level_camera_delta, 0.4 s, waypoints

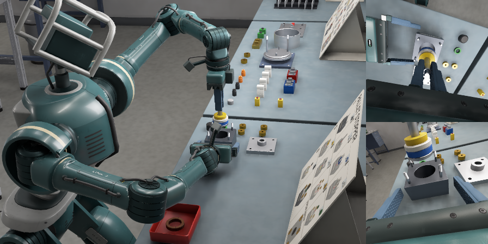R 43 911 1595, 22 29 93, 97 0 -23, 105. L 54 799 1639, 0 100 0, 23 0 97, 13. Base. Camera 943, -3 46 89, 100 7 0

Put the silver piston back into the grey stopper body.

R504504515500500500493 L500500500500500500487 B500500500
